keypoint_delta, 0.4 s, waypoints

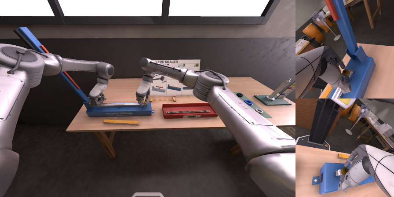R -23 457 492, -1 100 0, -52 0 -85, 13, tips 16 30 122, 18 72 124, 7 47 80, -11 43 71. L -321 455 481, 0 100 0, 52 0 85, 12, tips 16 -30 122, 18 -71 123, 7 -47 80, -11 -43 71. Base. Head 0 40. Camera 548, 0 65 76, 100 0 0

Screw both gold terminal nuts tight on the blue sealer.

R498499500498500497507501502t500500500i501500500m500500500r500500500 L500500501499501504500501493t500500500i499500500m500500500r500500500 B500500500
